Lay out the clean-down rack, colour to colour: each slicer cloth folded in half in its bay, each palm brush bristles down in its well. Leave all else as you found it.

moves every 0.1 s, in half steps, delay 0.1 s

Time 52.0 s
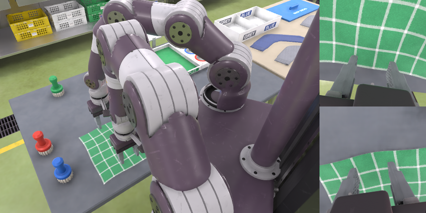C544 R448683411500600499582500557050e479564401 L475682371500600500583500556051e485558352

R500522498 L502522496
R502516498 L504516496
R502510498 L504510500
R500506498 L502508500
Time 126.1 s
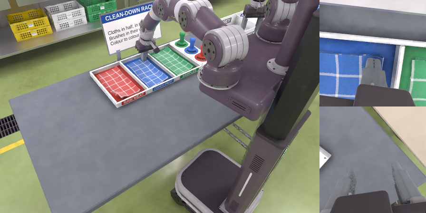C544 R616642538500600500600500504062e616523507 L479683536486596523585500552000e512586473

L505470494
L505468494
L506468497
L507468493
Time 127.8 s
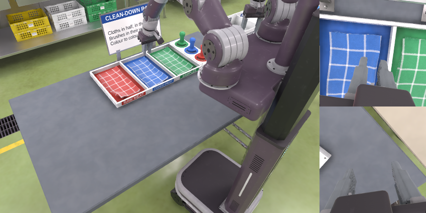C544 R616642538500600500600500504062e616523507 L484666527486597522585500552044e515561468

L527460450494502495500
L532458445494504495500
L532458443492504495500
L534462443492502495500
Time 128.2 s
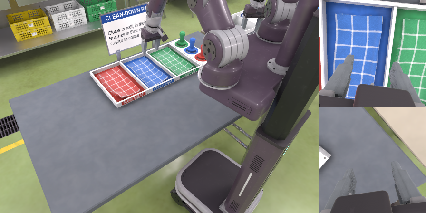C544 R616642538500600500600500504062e616523507 L491658516489598519587500550062e518548463

L534468441492502495500
L535474435492502495500
L535474431490502495500
L537474427490502495500
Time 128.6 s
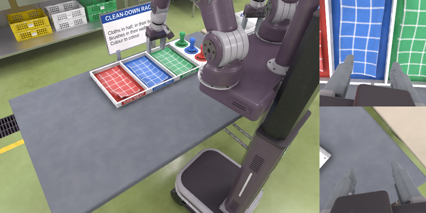C544 R616642538500600500600500504062e616523507 L498651504492599515587500549062e522538456

L538476425490504495500
L538476423490504495500
L540478424490502495500
L542480424490502495500
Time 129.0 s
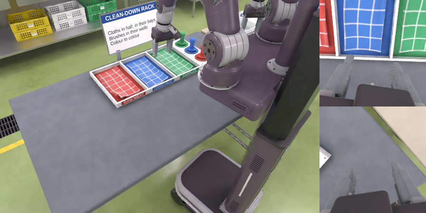C544 R616642538500600500600500504062e616523507 L506646488495600509588500547062e526530448

L542482426490502495500
L537484431490502495500
L532484441492502495500
L527484450492502495500
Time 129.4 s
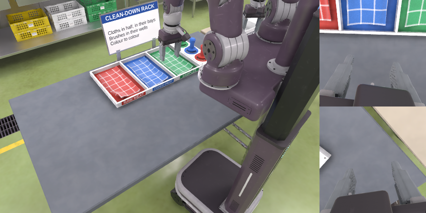C544 R616642538500600500600500504062e616523507 L514642474498600503589500545062e530524441

L520488462
L513494475
hold
L502498496
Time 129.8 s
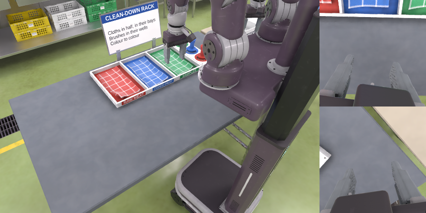C544 R616642538500600500600500504062e616523507 L518640467500600500589500545062e532521438

L500498498
hold
hold
hold
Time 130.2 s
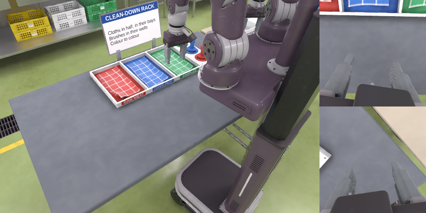C544 R616642538500600500600500504062e616523507 L518640467500600500589500545062e532521438

hold
hold
hold
hold
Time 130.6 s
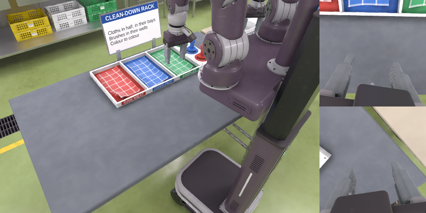C544 R616642538500600500600500504062e616523507 L518640467500600500589500545062e532521438

done
